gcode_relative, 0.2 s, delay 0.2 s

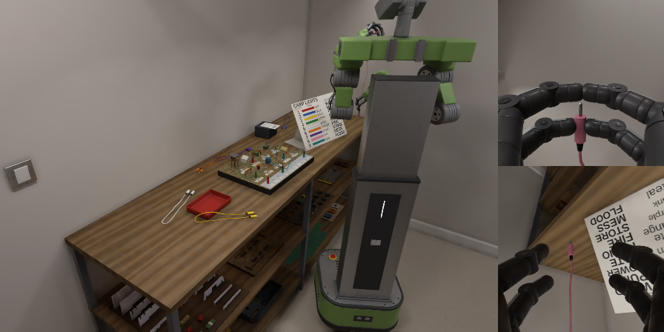R 526 -17 255, 56 12 -82, -20 98 0, 60, tips 19 -38 147, 18 38 147, -18 37 146, -18 -38 146. L 554 -47 689, 46 -82 34, -29 -50 -81, 0, tips 19 7 130, 18 -4 130, -18 -12 129, -18 11 129. Base. Camera -1567 499 921, 88 8 -47, 9 -100 0

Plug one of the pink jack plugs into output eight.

T1 G91 G1 X0.6 Y-1.4 Z-0.3 A0.0 B0.0 C0.0 S59.6
T2 G91 G1 X0.7 Y-1.7 Z-0.3
M100 (base) -3.4 3.2 1.6
